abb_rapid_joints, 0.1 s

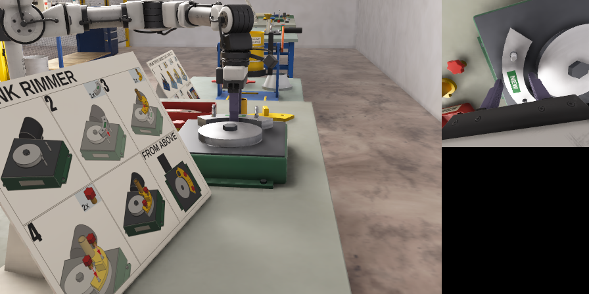R joints -29 93 91 81 -93 -89 128, 819 -122 84, -1 -2 -100, -1 -100 2, 54. Torso joints 662. Base. Camera 929 -1251 369, -12 94 -31, 99 13 -1
MoveAbsJ [-29.1,92.6,90.8,81.4,-93.5,-89.0,128.3], vmax, fine, tool0;
g_MoveTo 54.3;
Set_torso [662.1];
Set_base [0.0,0.0,0.0];

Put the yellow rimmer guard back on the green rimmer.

MoveAbsJ [-30.4,94.1,88.9,82.1,-94.0,-90.4,128.4], vmax, fine, tool0;
Set_base [0.1,0.0,0.0];
